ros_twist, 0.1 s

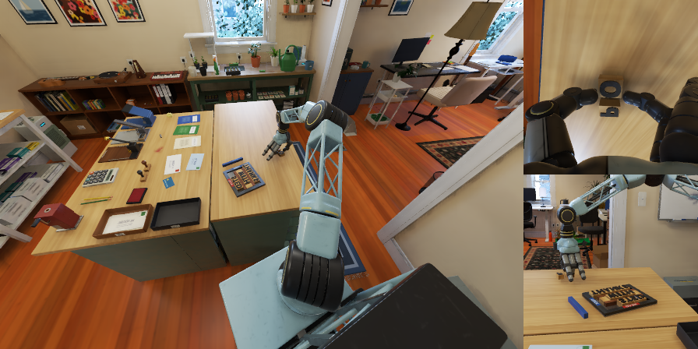R 822 -399 22, 0 0 -100, -5 100 0, 39, tips 0 -32 158, 30 122 159, 0 30 160, -30 124 157. Camera 11 167 846, 60 -31 -74, -45 -89 0

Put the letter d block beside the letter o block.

twist: {linear: {x: 0.002, y: -0.001, z: 0.038}, angular: {x: 0.00, y: 0.00, z: 0.00}}
gripper: {position: 0.039}
thumb: {thumb_x: 0.000, thumb_y: 0.000, thumb_z: 0.000}
index: {index_x: 0.000, index_y: 0.000, index_z: 0.000}
middle: {middle_x: 0.000, middle_y: 0.000, middle_z: 0.000}
ring: {ring_x: 0.000, ring_y: 0.000, ring_z: 0.000}
